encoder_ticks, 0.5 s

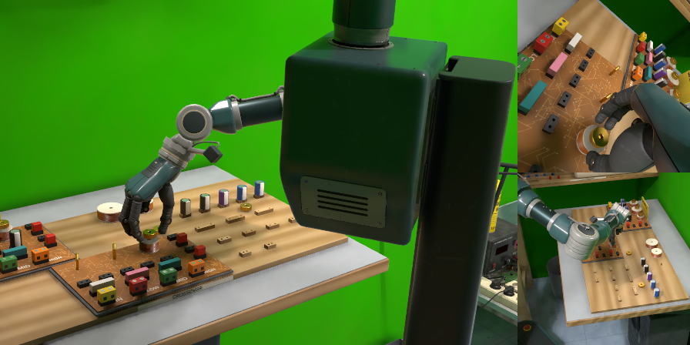R joints 31 68 -48 100 90 -47 -38, 481 -263 61, 0 -1 -100, 58 81 -1, 35, tips 15 21 124, 24 72 125, 6 72 125, -10 40 66, -21 39 58. Torso joints 786. Base. Camera -150 931 705, 31 -88 -36, -94 -35 4
2396,2819,1496,3184,3071,1510,1611,35,15,21,124,24,72,125,6,72,125,-10,40,66,-21,39,58,786,0,0,2048

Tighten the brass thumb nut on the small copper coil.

2564,2651,1445,2933,3211,1057,943,36,15,21,124,24,72,125,6,71,125,-10,40,66,-21,39,59,786,0,0,2048
